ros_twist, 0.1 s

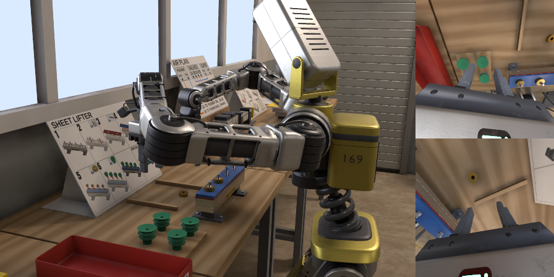R 429 -180 100, 0 0 -100, 96 -29 0, 52. L 428 148 179, 0 0 -100, -40 -91 0, 43. Base. Camera -4 1193 526, 25 -94 -24, -96 -27 2

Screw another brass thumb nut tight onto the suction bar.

right_twist: {linear: {x: 0.000, y: 0.114, z: -0.086}, angular: {x: -0.02, y: 0.01, z: 1.85}}
right_gripper: {position: 0.052}
left_twist: {linear: {x: 0.000, y: 0.000, z: 0.000}, angular: {x: 0.00, y: 0.00, z: 0.00}}
left_gripper: {position: 0.043}
cmd_vel: {linear: {x: 0.000, y: 0.000}, angular: {z: 0.00}}
